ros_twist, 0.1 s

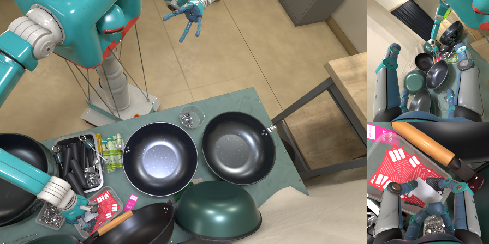R 366 -677 67, 37 -21 -90, -55 -84 -3, 56, tips 0 -35 124, 36 0 123, 0 35 124, 17 0 79. L 364 71 373, -10 -99 -7, -99 11 -11, 126, tips 0 73 123, 73 0 123, 0 -73 123, -73 0 123. Camera 577 -544 987, -5 39 -92, 89 43 13

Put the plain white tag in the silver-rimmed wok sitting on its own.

right_twist: {linear: {x: -0.001, y: 0.005, z: 0.058}, angular: {x: 0.00, y: 0.00, z: 0.00}}
right_gripper: {position: 0.041}
right_thumb: {thumb_x: 0.000, thumb_y: 0.000, thumb_z: 0.000}
right_index: {index_x: 0.000, index_y: 0.000, index_z: 0.000}
right_middle: {middle_x: 0.000, middle_y: 0.000, middle_z: 0.000}
right_ring: {ring_x: 0.000, ring_y: 0.000, ring_z: 0.000}
left_twist: {linear: {x: 0.000, y: 0.000, z: 0.000}, angular: {x: 0.00, y: 0.00, z: 0.00}}
left_gripper: {position: 0.126}
left_thumb: {thumb_x: 0.000, thumb_y: 0.000, thumb_z: 0.000}
left_index: {index_x: 0.000, index_y: 0.000, index_z: 0.000}
left_middle: {middle_x: 0.000, middle_y: 0.000, middle_z: 0.000}
left_ring: {ring_x: 0.000, ring_y: 0.000, ring_z: 0.000}
